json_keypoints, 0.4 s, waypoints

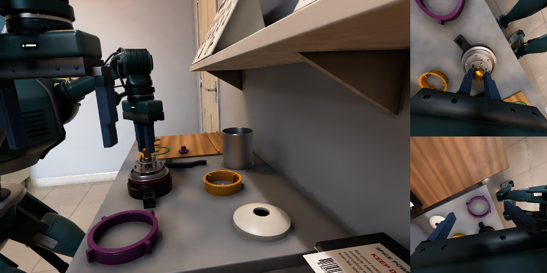R 331 -394 219, 0 0 -100, -98 21 0, 110. L 400 -114 117, 0 0 -100, -63 77 0, 25. Base. Camera 466 -706 286, 14 96 -25, 99 -16 -4
{"right": {"points": [331.1, -394.5, 339.2, 394.6, -407.9, 219.1, 267.4, -380.9, 219.2]}, "left": {"points": [400.1, -114.2, 237.0, 386.2, -96.8, 117.0, 414.6, -131.4, 117.0]}, "base": [0.0, 0.0, 0.000]}

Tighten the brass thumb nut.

{"right": {"points": [331.2, -394.5, 339.2, 394.6, -407.8, 219.2, 267.5, -380.9, 219.3]}, "left": {"points": [400.1, -114.3, 237.0, 382.1, -91.8, 116.9, 418.7, -136.5, 117.0]}}
